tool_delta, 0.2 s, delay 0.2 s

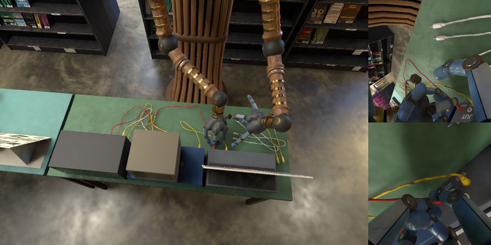R 139 1219 419, -6 83 -56, -8 -56 -82, 0, tips 0 16 154, 11 0 179, 0 -24 111, -10 0 179. L 283 1142 529, -49 77 42, 80 58 -13, 26, tips 0 23 163, 146 0 158, 0 -22 163, -146 0 158. Base. Camera 2061, -2 91 41, 100 3 0

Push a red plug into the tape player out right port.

R500504501t500503497i484499490m500499502r516501490 L500500500500500500501t500500500i500500500m500500500r500500500 B500500500
